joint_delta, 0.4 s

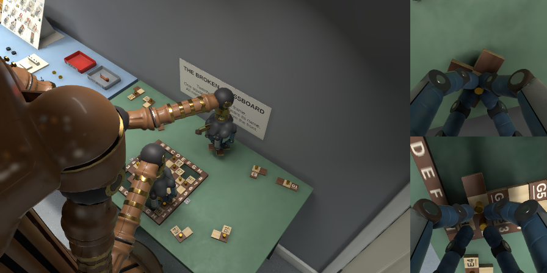R joints -11 -19 -13 126 -4 -106 81, 349 -94 61, 0 1 -100, 53 -85 0, 25, tips 0 -22 179, 23 0 179, 0 23 179, -23 0 179. L joints -27 37 -4 57 2 -93 -35, 713 -110 67, 1 0 -100, -42 91 -1, 7, tips 0 13 178, 13 0 178, 0 -14 179, -15 0 178. Torso joints 521. Base. Camera -51 -607 1202, 51 39 -77, 63 -77 3

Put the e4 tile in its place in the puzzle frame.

R555432571563517503512501t500501499i500500500m500500500r500500500 L519366439731518400293493t500489493i484500490m500518489r517500490 B500500500
